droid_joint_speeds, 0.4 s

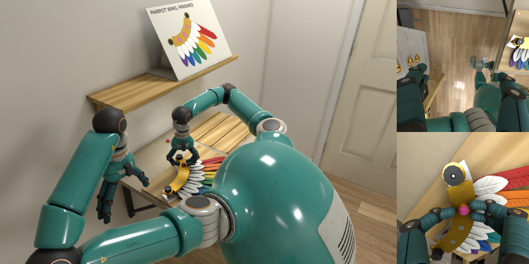R joints 118 61 -69 125 -81 91 46, 409 -89 49, 1 2 -100, -71 -70 -2, 24, tips 0 -21 130, 12 20 131, -12 20 131. L joints 112 102 -27 130 -44 115 -19, 299 289 235, 0 0 -100, 0 -100 0, 126, tips 0 75 145, 12 -74 147, -12 -74 147. Torso joints 311. Base. Camera -172 605 774, 50 -69 -53, -82 -58 -2

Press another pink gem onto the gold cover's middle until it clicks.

[0.03, 0.19, 0.04, -0.06, 0.10, 0.05, -0.14, 0.81, 0.000, 0.000, 0.000, 0.000, 0.000, 0.000, 0.000, 0.000, 0.000, 0.01, -0.01, 0.00, -0.01, 0.00, 0.01, 0.01, 0.00, 0.000, 0.000, 0.000, 0.000, 0.000, 0.000, 0.000, 0.000, 0.000, -0.002, 0.000, 0.000, 0.000]
